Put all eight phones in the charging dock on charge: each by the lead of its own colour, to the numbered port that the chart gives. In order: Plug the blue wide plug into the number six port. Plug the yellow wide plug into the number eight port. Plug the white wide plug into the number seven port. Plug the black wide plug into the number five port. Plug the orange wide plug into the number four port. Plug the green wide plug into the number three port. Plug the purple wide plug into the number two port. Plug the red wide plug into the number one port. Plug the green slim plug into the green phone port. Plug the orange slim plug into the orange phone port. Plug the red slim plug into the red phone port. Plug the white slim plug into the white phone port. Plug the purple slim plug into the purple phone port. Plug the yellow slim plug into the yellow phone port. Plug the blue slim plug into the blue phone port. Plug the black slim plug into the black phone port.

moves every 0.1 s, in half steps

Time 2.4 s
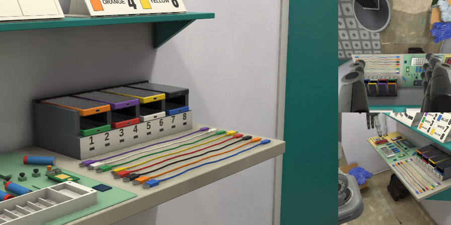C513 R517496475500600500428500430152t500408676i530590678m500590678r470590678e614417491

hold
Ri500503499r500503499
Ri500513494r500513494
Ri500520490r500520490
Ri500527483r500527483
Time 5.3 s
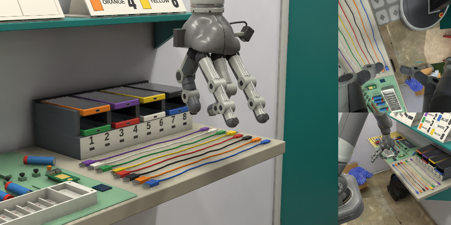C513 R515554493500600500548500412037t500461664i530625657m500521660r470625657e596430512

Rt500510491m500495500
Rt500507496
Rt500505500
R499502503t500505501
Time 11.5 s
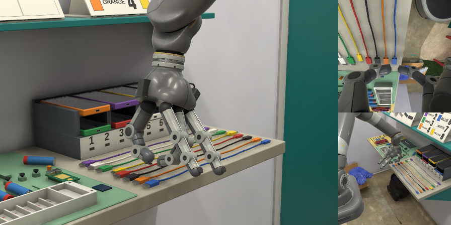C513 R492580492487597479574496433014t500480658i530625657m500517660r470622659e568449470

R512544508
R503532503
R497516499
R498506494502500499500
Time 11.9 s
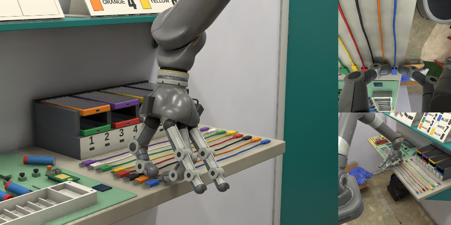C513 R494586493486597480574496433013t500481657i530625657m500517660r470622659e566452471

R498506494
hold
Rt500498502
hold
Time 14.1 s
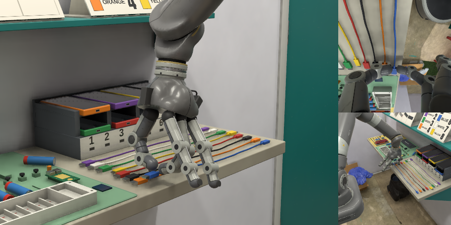C513 R493582492487597480574496433009t500482658i530610668m500514660r470616665e567450470

R495496524500526500500t500504498i500497502m500493497r500499500
R491492541498542501500t500506496i500493504m500490494r500497502
R489490555498556501500t500508496i500492505m500488493r500497502
R488488564498564501500t500509495i500492504m500486492r500499501
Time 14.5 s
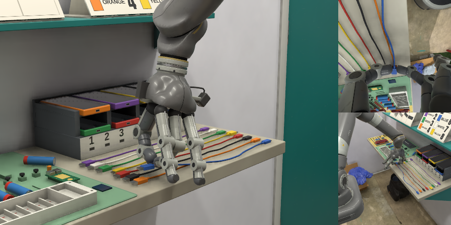C513 R491580501481597485549496413008t500483658i530605671m500514660r470609670e568449471

R487488566500568500500t500510494i500493504m500484490
R488488568500570500500t500511493i500494503m500482489r500501499
R491490571500570500500t500513492i500495502m500480487
R505492587500566500500
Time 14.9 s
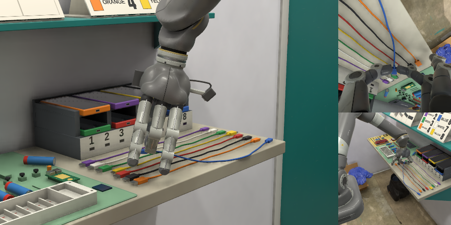C513 R488578516476597496497495400008t500483658i530597675m500514660r470606672e566451470

R517496601500558500500t500514492i500498501m500479487r500502499
R533500608500546500500
R544504607500534500500
R548504608500530500500
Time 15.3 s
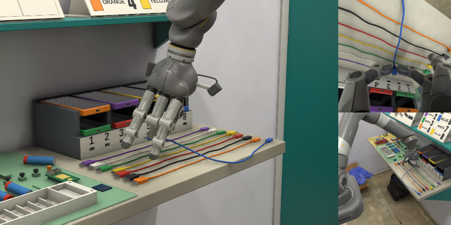C513 R495578540476597505461495408008t500483658i530595676m500515661r470606671e564453476

R547506604501526502500t500512493i500499500m500481489
R540510598501522502500t500510494m500483491r500501499
R529514588500518500500t500507496i500498501m500488494
R513516566500510500500t500506496i500499500m500489494
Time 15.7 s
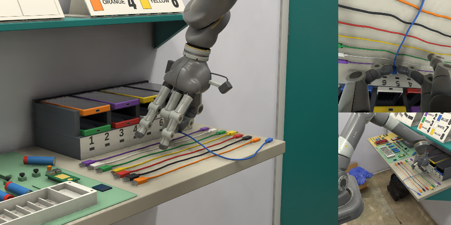C513 R503580562476597508445494417008t500483658i530594677m500515661r470604673e562456487

R502516540
R499510518i500501500
R498502505
hold
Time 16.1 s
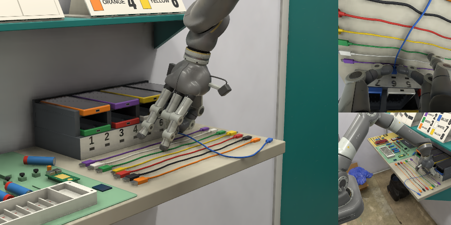C513 R503582568476597509444494417008t500483658i530594677m500515661r470603674e560459492

R500500500
hold
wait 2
R496498502502504495500
R493496503502506490500
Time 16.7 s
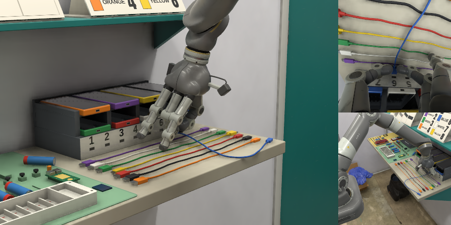C513 R503582568477597509444494418008t500483658i530594677m500515661r470603674e560460491

R491498504t500507496m500487493
R492500508t500506497m500488494
R497500508
R495500504502500499500
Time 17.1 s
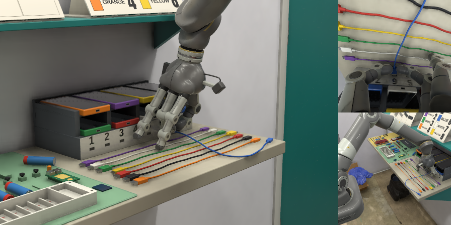C513 R502582569481598510442497419008t500483658i530594677m500515661r470603674e558462490

R494500502
R493500505502500499500t500507496m500488493
R494500507502500499500m500489493
R492500508t500508496m500487492
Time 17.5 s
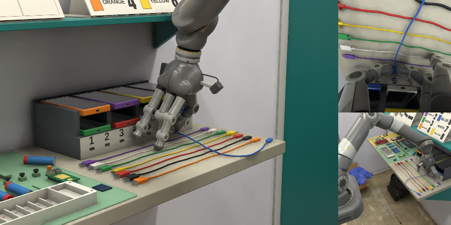C513 R501582570482598512442499419008t500483658i530594677m500514661r470603674e558464490

Rt500509495m500485491
Rt500511494m500483490
Rt500512493m500481488
Rt500513492m500479487
Rt500514492m500478486
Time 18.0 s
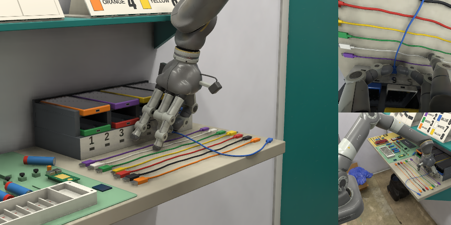C513 R500582570482598512442499419008t500483658i530594677m500514661r470603674e558464490

hold
Rt500510494m500483490r500504498
R500500500t500503498m500494497r500502499
R502500499t500499500m500501500r500499500
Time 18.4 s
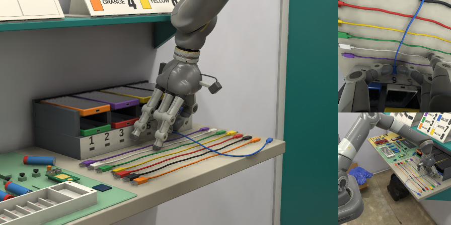C513 R500582570482598512442499419008t500483659i530594677m500514661r470605672e558464490

R502500499t500497500m500502500r500498501
R504500498t500496500m500504500
R507500495499502503500r500497502
R508500492496504506500i500504498m500503500r500501500
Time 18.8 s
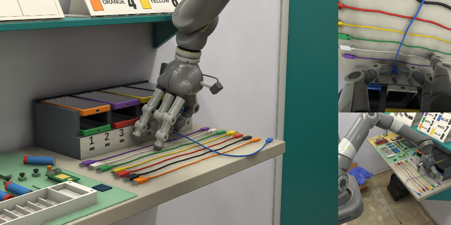C513 R501582570481597512441498419014t500480659i530594677m500518661r470602674e558463490

R504506494496506506500r500502499
R500512496496506506500i500515492r500511493
R498510496i500517490m500499499r500512492
Rt500501499i500516490r500516488
